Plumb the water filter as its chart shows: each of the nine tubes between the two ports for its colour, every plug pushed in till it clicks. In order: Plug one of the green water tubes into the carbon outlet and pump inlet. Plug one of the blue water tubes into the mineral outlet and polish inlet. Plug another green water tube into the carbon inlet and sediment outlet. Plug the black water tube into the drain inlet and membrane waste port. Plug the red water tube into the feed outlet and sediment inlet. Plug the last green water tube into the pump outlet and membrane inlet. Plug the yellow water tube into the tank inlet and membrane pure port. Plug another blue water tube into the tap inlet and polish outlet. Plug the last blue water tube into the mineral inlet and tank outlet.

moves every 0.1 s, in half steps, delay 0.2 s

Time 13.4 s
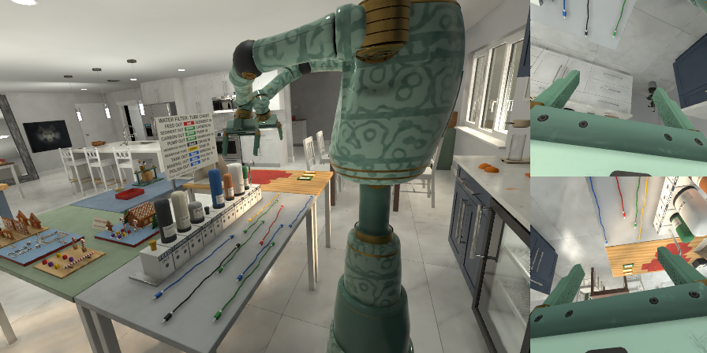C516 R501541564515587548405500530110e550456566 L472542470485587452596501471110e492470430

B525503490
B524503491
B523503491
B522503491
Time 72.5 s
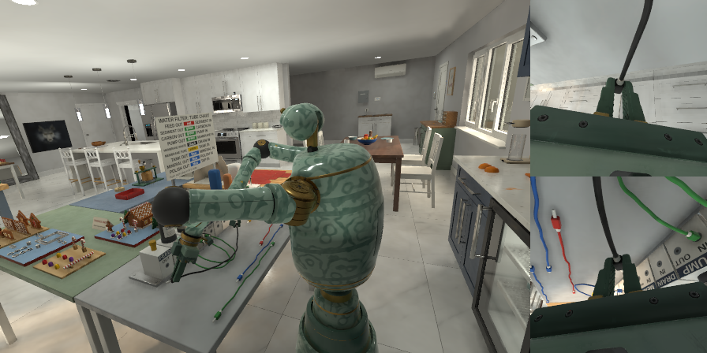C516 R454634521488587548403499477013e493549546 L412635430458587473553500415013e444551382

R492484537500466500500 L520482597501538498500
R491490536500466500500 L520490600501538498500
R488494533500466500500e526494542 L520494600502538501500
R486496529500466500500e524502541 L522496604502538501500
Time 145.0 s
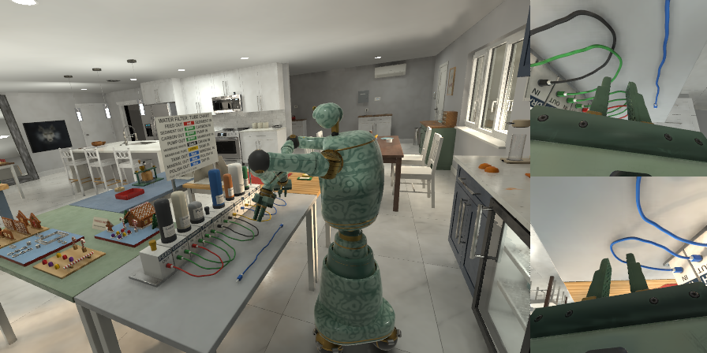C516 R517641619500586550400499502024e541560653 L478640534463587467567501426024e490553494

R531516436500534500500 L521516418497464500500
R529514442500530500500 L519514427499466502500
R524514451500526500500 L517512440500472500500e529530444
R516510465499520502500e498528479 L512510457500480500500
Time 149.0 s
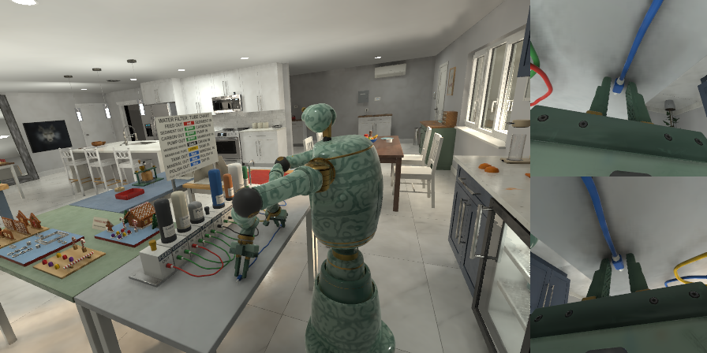C516 R508662563521587545409500543024e518583600 L462663459479587454592501460024e481571429

R500500500500500500500
hold
hold
hold
hold
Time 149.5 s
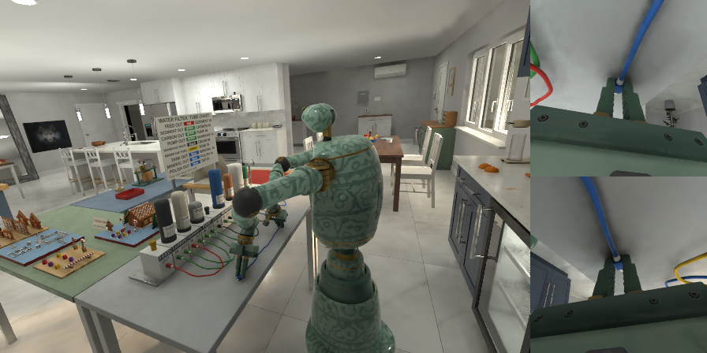C516 R508662563521586545410500543013e518583600 L462663459479587454592501460013e480571429

R501488498500496500500 L502488501500504500500
R501474498500490500500 L503474502500510500500
R501454498500482500500 L504454505500518500500e522488471
R499436502500476500500 L504438511500524500500e527488468
R494424511500470500500 L499426522500530500500e521476476
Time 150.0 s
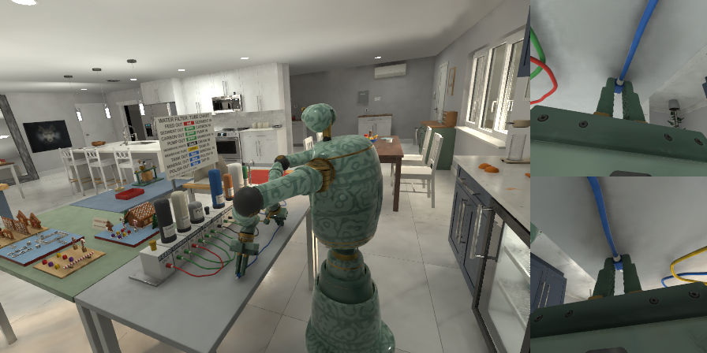C516 R508660563520587546408500540013e518581600 L462660460478587455590501457013e481569427

R490420520500466500500 L495420536498534499500
R484424535500464500500 L494424555498536499500
R481434546501464498500 L493434572499538502500
R480446557501464498500e521446546 L495444586499538502500
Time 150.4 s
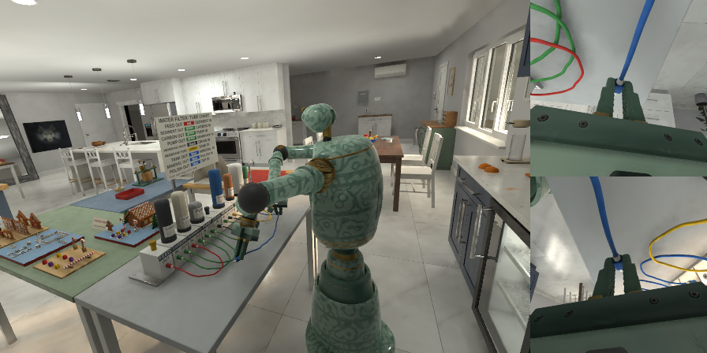C516 R507642565507587549401499515013e517567603 L461643466468587463576501435013e486565422

R481458563502464501500 L497456598500536500500
R482470564502464501500 L501468606501536498500
R482478564500464500500 L503478612501536498500
R482486561500464500500 L503488612500536500500e460474600
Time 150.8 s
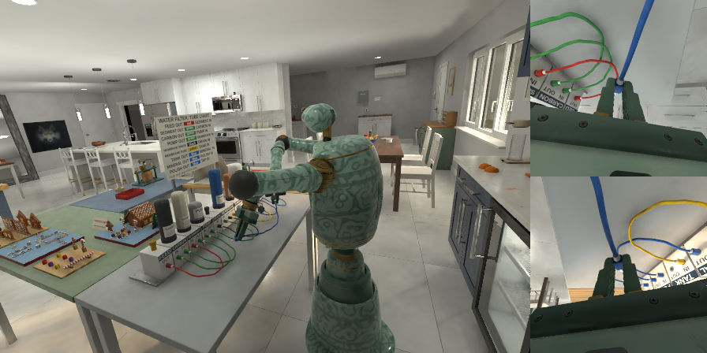C516 R502632578493587549401499487013e522554613 L460632486458587473556501417013e479557433

R480492560500464500500 L505494614500536500500
R480498557500466500500 L505498614501536498500
R475498554502468501500 L504500615503536500500
R472500551502468501500 L499502614503534500500
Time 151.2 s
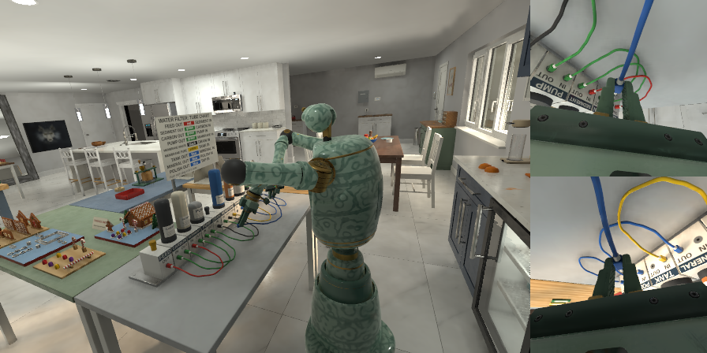C516 R498629590482587546407500464013e530548625 L460630507453586482535500406013e470552454

R470502550500468500500 L499502612503532500500
R468502549500468500500 L498502613503532500500
R469504544500470500500 L498504613502532501500
R469508542500470500500 L499508612500530500500
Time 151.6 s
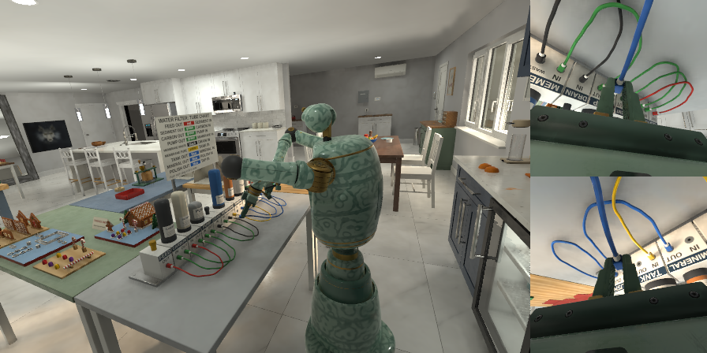C516 R491630602470587540420500440013e538546635 L460630535450587497507500400013e467552473

R467512540499470502500 L499512612500530500500
R467514540499470502500 L501514613503530500500
R467514538502472501500 L500516610503530500500e511536563
R466518535502474501500 L498520606503528500500
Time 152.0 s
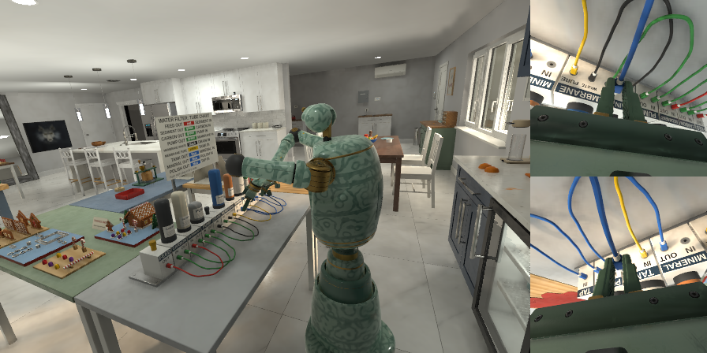C516 R484632612461587531436500423013e545548643 L459632560451587507484499401013e467555491

R466524532500476500500 L495526601502526501500
R466536529499478502500 L490536587502522501500
R466544525499484502500 L486546569502516501500
R471548518500490500500 L481550546503510500500
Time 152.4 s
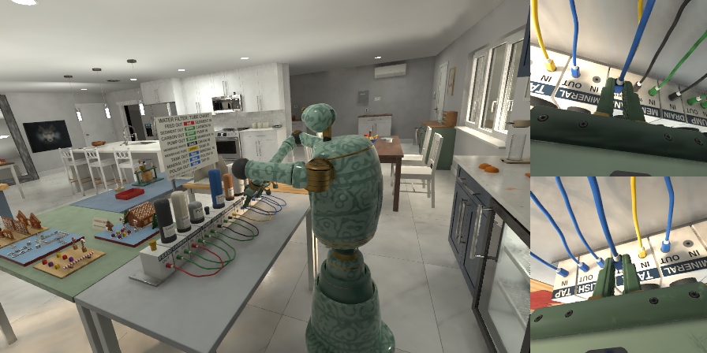C516 R477637619456587524453500412013e548552647 L459637583454587517465499406013e471562506

R476546512 L478546526
R484534505 L482534511502502501500
R490520503 L488520503
L493508500502500501500
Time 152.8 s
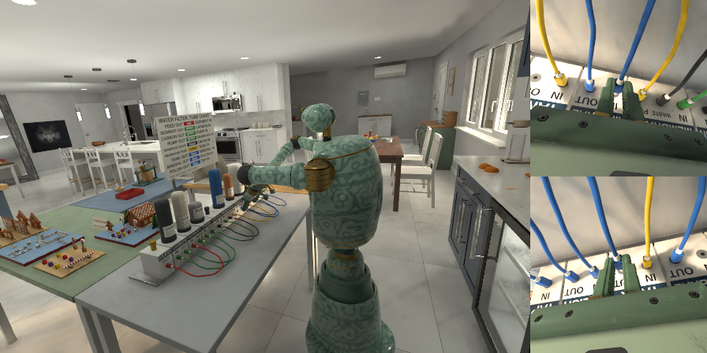C516 R471648623455587521458500409013e546560647 L455648592456587520459500409013e474571513

R500500500
L498500499
hold
hold
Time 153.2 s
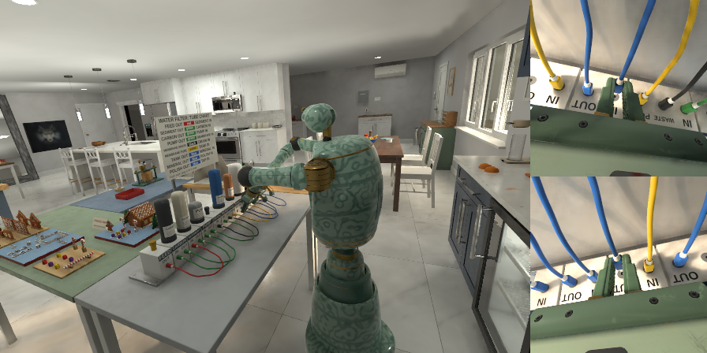C516 R470649624454587521458500409013e545562646 L454650592455587521459501409013e475574514

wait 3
R497498500 L497498500
R493498502 L493498502
R490498503 L492498504
R489498504 L492498504
R491498506 L492498504
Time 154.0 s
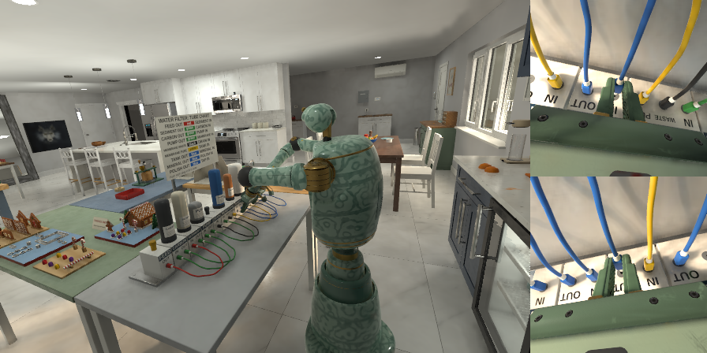C516 R469649624454587521458500409013e545562646 L453650592455587521459500409013e475574514

R491498506 L492498504
R489498504 L492498504
R490500503 L492498504
R488498503500498503500 L491498506
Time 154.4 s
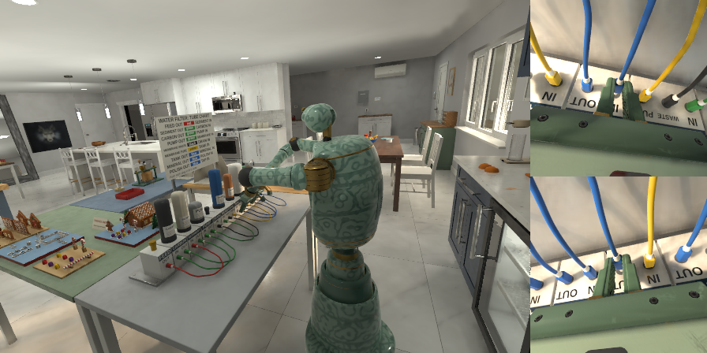C516 R466649626455587521458500409013e544563646 L451649593455587521459500409013e475574515

R488498503 L488498506
R488498503 L486498505
R486496505 L488498506
R482496507 L485498506
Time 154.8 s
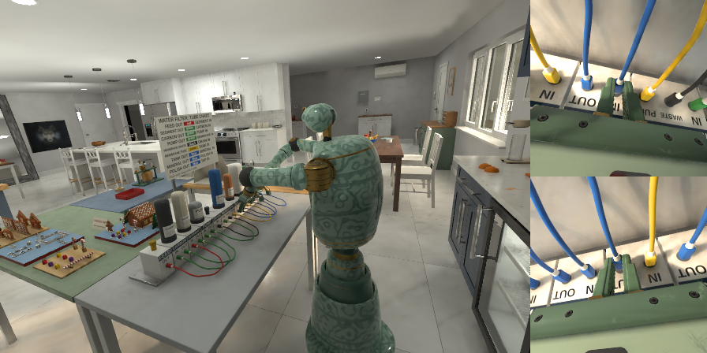C516 R465649626455587521458500409013e543563645 L449650594455587520459500409013e476575516

R480498507 L481498508
R480498507 L478498509
R480498507 L480498510
R473498510 L477498510
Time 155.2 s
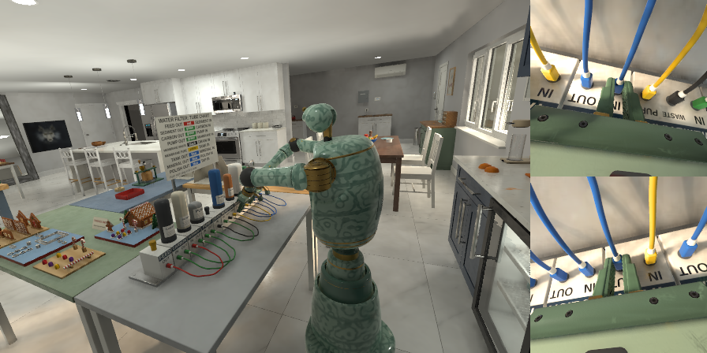C516 R464649627455587520458500409013e542564644 L448650595456588520459500409013e477575516

R496502502500500500500 L496502502500500500500
R494500501500500503500 L496500502500500503500
hold
hold
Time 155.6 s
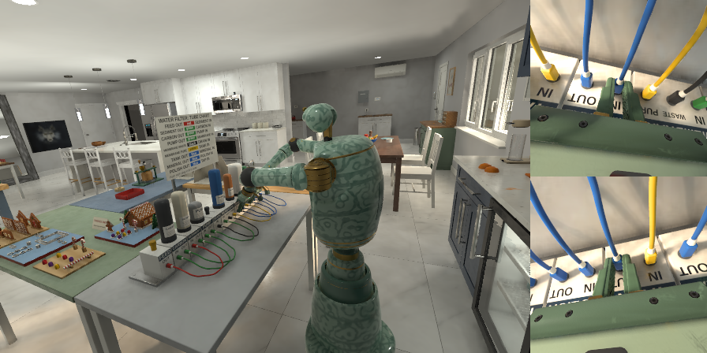C516 R464649627456588520458500409013e542563644 L448650595456588519459500409013e477576517

hold
hold
R493498500502498504514 L494498501503502502514
R496498499502498504511 L494498501503502502511
L497498500
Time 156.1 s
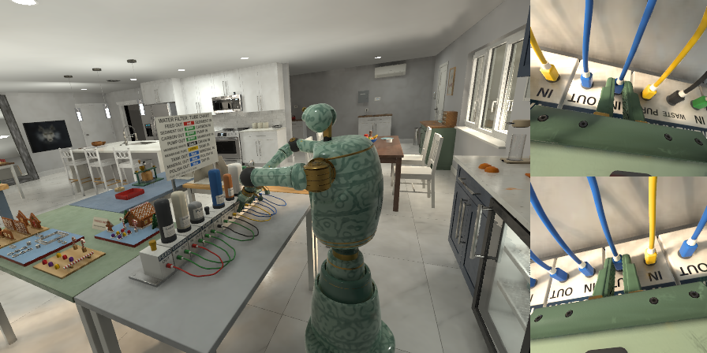C516 R464649627456587520458500409013e542563644 L448650595456588519459500409013e477575517

R504498498
R504492498 L504492498
R506486499 L505484496
R515476496 L513474490
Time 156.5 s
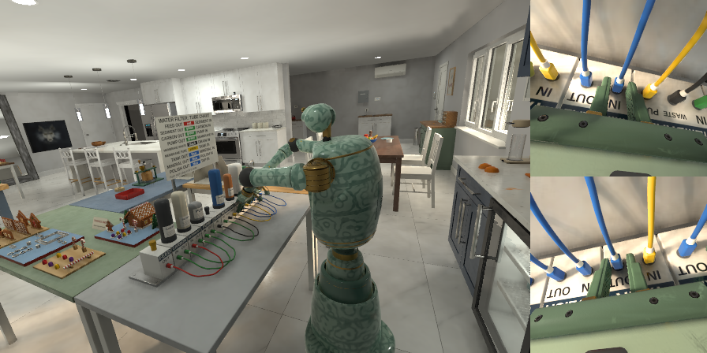C516 R463649627454587521459500409024e542563644 L447650595455587521459501409024e476575516

R526464495 L520464483
R539450494 L529452472
R550442497 L535444464
R558438499 L541438456
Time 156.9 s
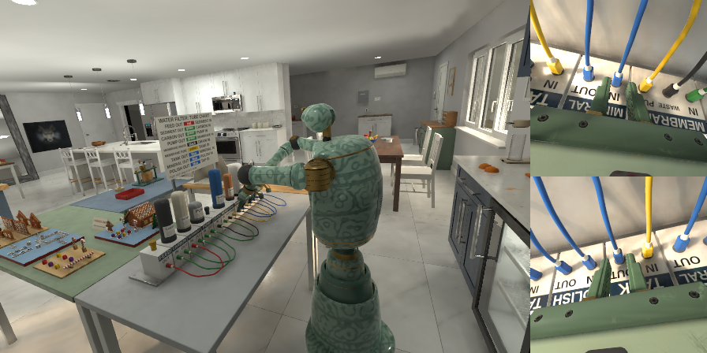C516 R466644626454586521459500409024e545560646 L450644593455587521458501409024e475571514

R566436499 L543436450
R569436501 L542436447
R568436503 L542438447
R559442501 L539444452
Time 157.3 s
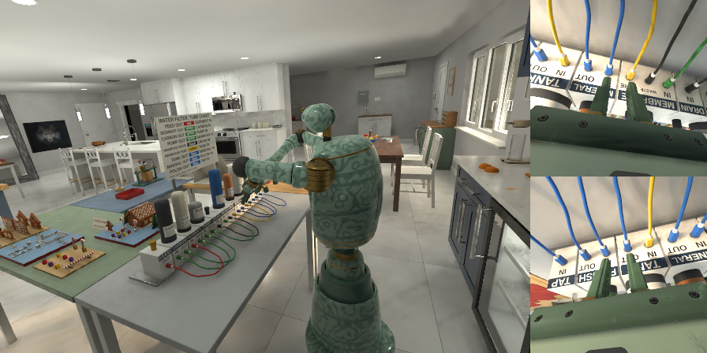C516 R478631626454586521459500409024e556550652 L458632584455587522458501409024e471559505

R547452500 L533452460
R536466499 L523466470
R524478501 L514478481
R513490500e514502505
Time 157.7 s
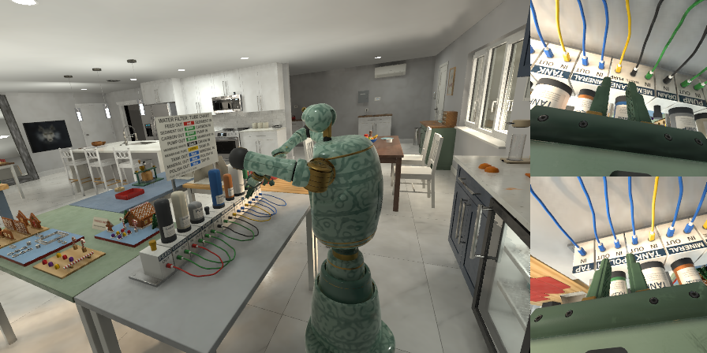C516 R491619626454586520459500409024e569543655 L466619574455587522458501409024e470548497

L502496497
hold
R500498500
hold
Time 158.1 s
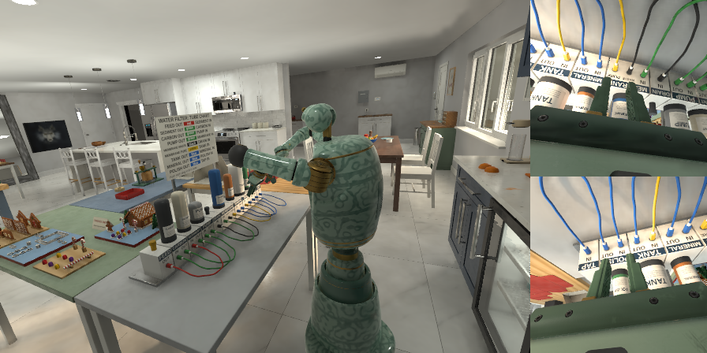C516 R494616626454586521459500409024e573543656 L468617571455587521459501409024e471546495

hold
hold
hold
hold
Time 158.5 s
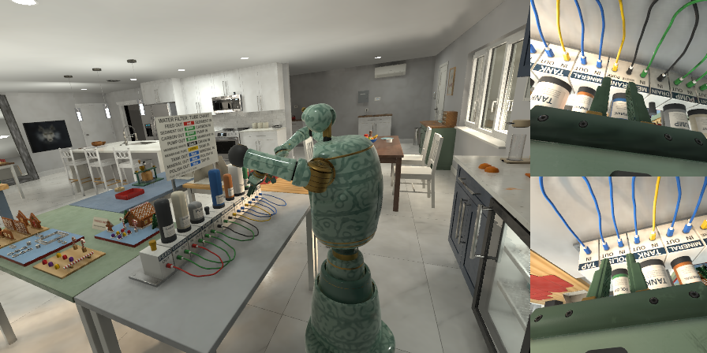C516 R494616626454586521459500409024e573543656 L468617571455587521459501409024e471546495

hold
hold
hold
hold
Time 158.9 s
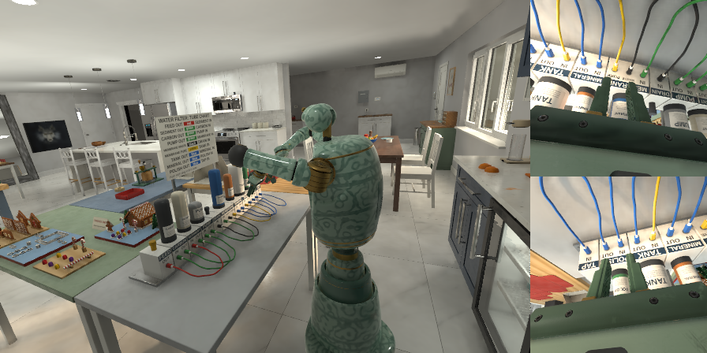C516 R494616626454586521459500409024e573543656 L468617571455587521459501409024e471546495

done
